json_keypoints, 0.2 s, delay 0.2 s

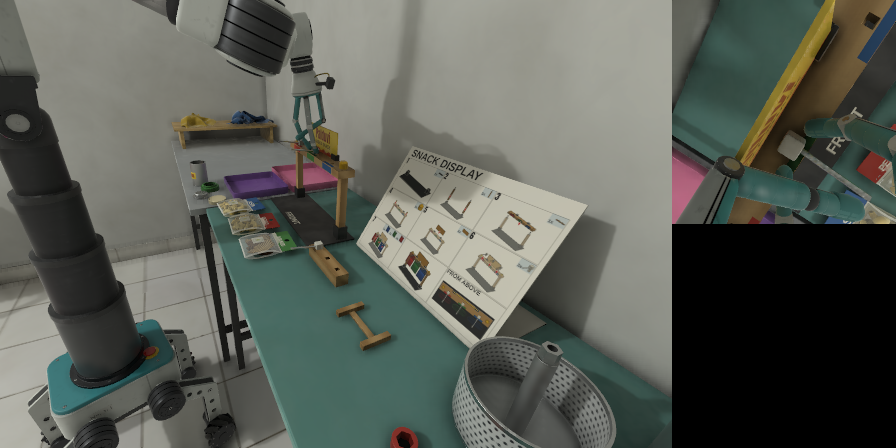R 621 -194 230, 20 -6 -98, -94 27 -21, 57, tips 0 53 155, 22 13 200, -23 13 200. Base. Camera 29 -911 441, 62 65 -45, 74 -67 4
{"arm": {"points": [596.7, -186.6, 347.0, 657.1, -204.1, 237.8, 584.4, -183.3, 221.6], "thumb": [0.0, 53.2, 154.5], "index": [22.4, 12.9, 200.2], "middle": [-22.7, 13.1, 199.7]}, "base": [0.0, 0.0, 0.000]}

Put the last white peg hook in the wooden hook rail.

{"arm": {"points": [565.1, -213.6, 381.6, 624.7, -230.9, 271.8, 551.9, -210.0, 256.2], "index": [22.1, 12.6, 200.3], "middle": [-22.7, 13.3, 199.6]}, "base": [0.1, -0.2, 0.000]}
